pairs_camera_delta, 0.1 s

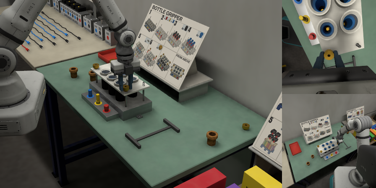R -63 -29 1585, -1 87 50, 92 -19 34, 28. Base. Camera 1731, 1 -87 -50

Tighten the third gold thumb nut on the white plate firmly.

position x=+0 y=+0 z=+1 rotation rx=-0.2 ry=+27.3 rz=+15.7 grip=-28 | base forward=+0 left=+0 turn_left=+0.0
